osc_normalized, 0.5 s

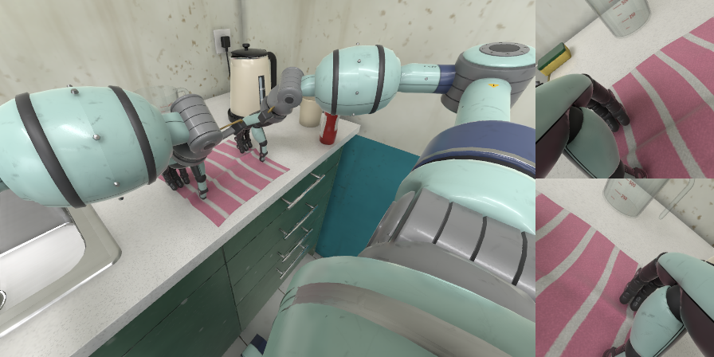R 474 -418 15, 0 0 -100, 100 4 0, 55, tips 15 10 124, 21 80 125, 4 80 125, -12 79 122. L 473 -224 15, 0 -1 -100, -100 -4 0, 54, tips 15 -12 124, 21 -80 125, 4 -81 125, -12 -79 122. Camera 102 -63 348, 51 -58 -64, -75 -67 1

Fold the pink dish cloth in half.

[0.000, 0.000, 0.000, 0.000, 0.000, 0.000, 0.15, 0.001, 0.026, 0.000, -0.001, -0.029, 0.000, 0.000, -0.032, -0.001, 0.000, -0.047, 0.000, 0.004, -0.001, 0.001, 0.000, 0.000, 0.000, 0.18, 0.001, -0.030, 0.000, 0.000, 0.032, 0.000, 0.001, 0.033, 0.002, 0.000, 0.047, 0.000]
